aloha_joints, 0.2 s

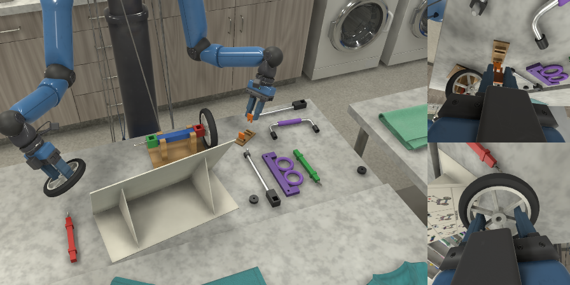R joints 23 18 88 31 -100 23, 562 -298 107, 25 45 -86, -55 -66 -51, 61. L joints 42 1 107 30 -109 94, 409 373 88, 28 -38 -88, 80 60 0, 23. Torso joints 697. Base. Camera 1526 -85 1062, -71 20 -68, 27 96 0
[0.737, 0.024, 1.868, 0.520, -1.896, 1.640, 0.24, 0.405, 0.313, 1.535, 0.547, -1.752, 0.393, 0.65, 0.697, 0.000, 0.000, 0.000]

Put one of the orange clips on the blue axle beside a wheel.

[0.738, 0.024, 1.869, 0.520, -1.896, 1.639, 0.11, 0.394, 0.298, 1.508, 0.662, -1.729, 0.483, 0.48, 0.697, 0.000, 0.000, 0.000]
